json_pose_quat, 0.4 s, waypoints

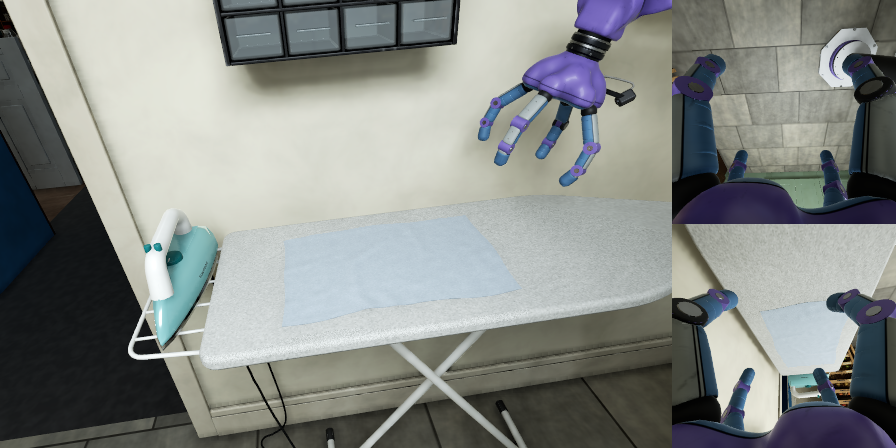R 558 -544 1057, 28 21 -94, 12 96 25, 161, tips 0 -93 179, 88 0 179, 0 88 179, -88 0 179. L 444 406 1080, 0 0 -100, 0 -100 0, 195, tips 0 110 179, 110 0 179, 0 -110 179, -110 0 179. Camera 360 209 1357, 58 -63 -52, -76 -65 -7
{"right": {"position": [0.558, -0.544, 1.057], "rotation": [0.134, 0.080, 0.981, 0.119], "gripper": 0.161, "thumb": [0.000, -0.093, 0.179], "index": [0.088, 0.000, 0.179], "middle": [0.000, 0.088, 0.179], "ring": [-0.088, 0.000, 0.179]}, "left": {"position": [0.444, 0.406, 1.080], "rotation": [0.000, 1.000, 0.000, 0.000], "gripper": 0.195, "thumb": [0.000, 0.110, 0.179], "index": [0.110, 0.000, 0.179], "middle": [0.000, -0.110, 0.179], "ring": [-0.110, 0.000, 0.179]}}

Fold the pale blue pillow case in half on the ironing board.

{"right": {"position": [0.605, -0.524, 1.035], "rotation": [0.274, -0.018, 0.943, 0.187], "gripper": 0.132, "thumb": [0.000, -0.079, 0.179], "index": [0.069, 0.000, 0.179], "middle": [0.000, 0.069, 0.179], "ring": [-0.069, 0.000, 0.179]}}
